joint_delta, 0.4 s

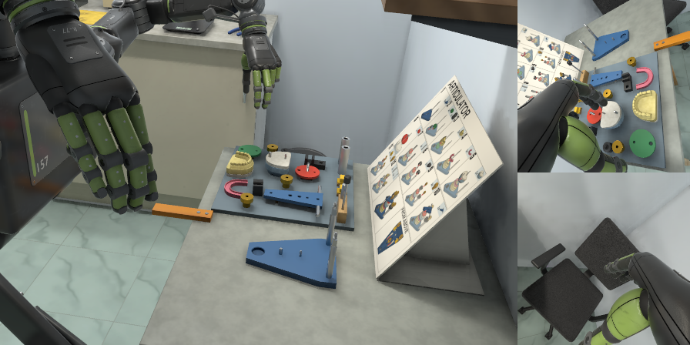R joints 148 61 -96 113 -84 114 -105, 356 -308 380, 0 0 -100, 86 -51 0, 96, tips 15 -12 123, 21 106 124, 4 106 125, -13 107 122, -28 104 102. L joints 73 101 -60 101 126 -79 -53, 336 448 169, 0 -1 -100, -56 83 -1, 80, tips 15 1 124, 23 -92 126, 6 -95 125, -10 -40 66, -22 -39 60. Torso joints 380. Base. Camera 583 -726 645, -16 85 -49, 97 22 7

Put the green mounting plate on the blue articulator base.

L436516368525509670389482t500488500i501506500m500508500r500500500l500500499 B500500500
